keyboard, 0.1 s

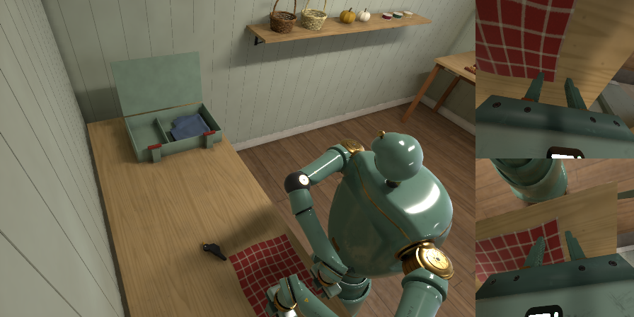R 412 1054 403, 12 99 6, 43 0 -90, 41. L 222 1057 306, -12 99 -6, 43 -1 -90, 41. Base. Camera 1103, 7 70 71, 100 -10 0

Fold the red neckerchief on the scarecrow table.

R> d1 f8 s2 L> f8 w1
